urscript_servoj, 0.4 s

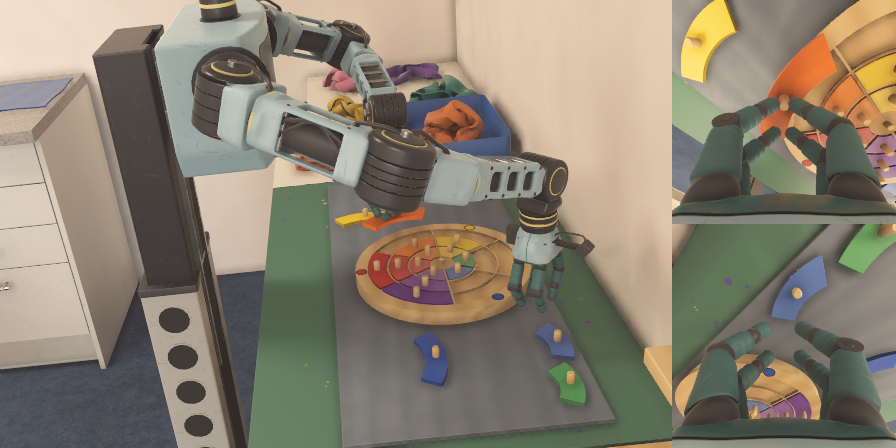R joints 73 39 -97 76 -99 70 -9, 529 -222 81, 0 1 -100, -65 -76 0, 22, tips 19 -20 131, 19 19 132, -19 19 131, -19 -19 131. L joints 64 44 -96 123 -116 86 38, 315 127 100, -6 7 -100, 70 -70 -10, 9, tips 19 12 131, 19 -12 132, -19 -11 130, -19 9 130. Torso joints 791. Base. Camera 218 -1324 812, -1 89 -45, 99 -4 -10
servoj([1.2771, 0.6748, -1.6874, 1.3350, -1.7272, 1.2235, -0.1653]) # right
rq_move(204) # right
set_thumb([0.019, -0.020, 0.131]) # right
set_index([0.019, 0.019, 0.132]) # right
set_middle([-0.019, 0.019, 0.131]) # right
set_ring([-0.019, -0.019, 0.131]) # right
servoj([1.1103, 0.7620, -1.6687, 2.1532, -2.0324, 1.4979, 0.6554]) # left
rq_move(236) # left
set_thumb([0.019, 0.012, 0.131]) # left
set_index([0.019, -0.012, 0.132]) # left
set_middle([-0.019, -0.011, 0.130]) # left
set_ring([-0.019, 0.009, 0.130]) # left
set_torso([0.791])
set_base([0.000, 0.000, 0.0000])

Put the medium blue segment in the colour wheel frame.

servoj([1.2396, 0.6700, -1.6819, 1.2157, -1.7148, 1.1850, -0.1943]) # right
servoj([1.0761, 0.6174, -1.6285, 2.0312, -2.0379, 1.5242, 0.9045]) # left
rq_move(255) # left
set_thumb([0.019, 0.009, 0.130]) # left
set_index([0.019, -0.006, 0.130]) # left
set_middle([-0.019, -0.010, 0.130]) # left
set_ring([-0.019, 0.008, 0.130]) # left
set_base([0.000, 0.000, -0.0001])
